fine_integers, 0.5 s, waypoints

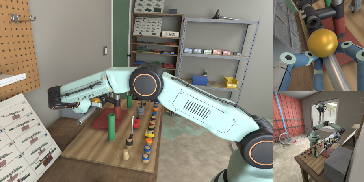R 617 -250 1030, -12 -86 -49, -58 46 -67, 17, tips 0 -7 144, 30 18 146, -8 4 144. Base. Camera 262 506 1410, 16 -93 -34, -98 -18 5
61711,-25030,102970,6625,-23148,12807,1750,0,-651,14372,3000,1839,14565,-751,408,14417,0,0,0

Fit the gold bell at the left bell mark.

61672,-26417,102969,6704,-22949,12729,189,200,723,13495,-509,-304,12511,1731,23,12840,4,13,8
